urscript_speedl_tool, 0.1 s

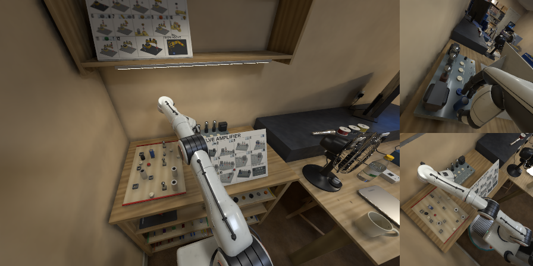R -78 608 772, -2 100 9, 100 2 -5, 43, tips 21 34 177, 34 98 178, 9 98 177, -14 57 94, -30 55 85. Base. Camera 1545, 0 61 79, 100 0 0

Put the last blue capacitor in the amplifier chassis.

speedl(in_tool([0.006, -0.003, -0.060, 0.00, 0.00, 0.00]), a=5)
rq_move(175)
set_thumb([0.000, 0.000, 0.000])
set_index([0.000, 0.000, 0.000])
set_middle([0.000, 0.000, 0.000])
set_ring([0.000, 0.000, 0.000])
set_little([0.000, 0.000, 0.000])
set_base([0.000, 0.000, 0.00])
